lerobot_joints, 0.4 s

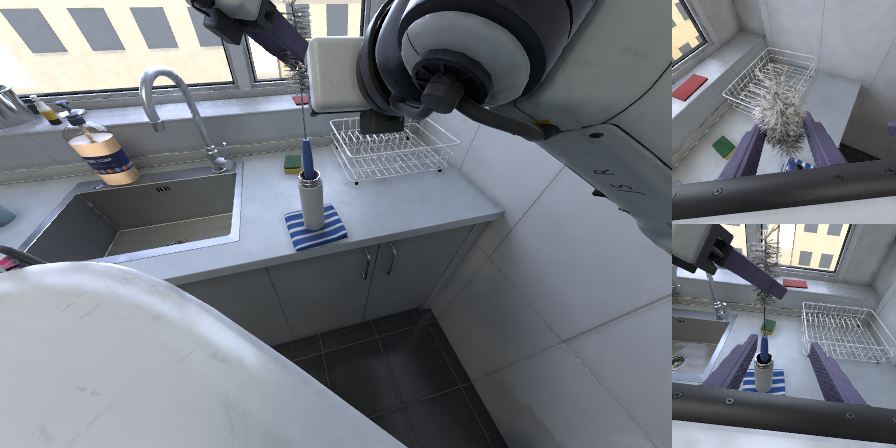R joints 89 -3 -62 106 -139 83 57, 450 213 385, 65 63 -43, 69 -72 -3, 76. L joints -9 110 40 113 -83 60 29, 525 337 413, 79 -14 -60, -18 -98 0, 53. Torso joints 330. Camera 139 41 500, 60 36 -72, 51 -86 0
{"right_j1.pos": 89.0, "right_j2.pos": -3.5, "right_j3.pos": -62.0, "right_j4.pos": 105.7, "right_j5.pos": -139.2, "right_j6.pos": 82.9, "right_j7.pos": 56.9, "right_grip.pos": 60, "left_j1.pos": -9.3, "left_j2.pos": 109.8, "left_j3.pos": 39.7, "left_j4.pos": 112.9, "left_j5.pos": -83.1, "left_j6.pos": 59.5, "left_j7.pos": 28.7, "left_grip.pos": 41, "t1.pos": 330.1}

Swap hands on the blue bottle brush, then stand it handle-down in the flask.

{"right_j1.pos": 89.0, "right_j2.pos": -3.4, "right_j3.pos": -62.0, "right_j4.pos": 105.7, "right_j5.pos": -139.2, "right_j6.pos": 82.9, "right_j7.pos": 56.9, "right_grip.pos": 60, "left_j1.pos": -12.7, "left_j2.pos": 104.9, "left_j3.pos": 33.1, "left_j4.pos": 119.9, "left_j5.pos": -93.9, "left_j6.pos": 53.8, "left_j7.pos": 33.8, "left_grip.pos": 11, "t1.pos": 330.2}
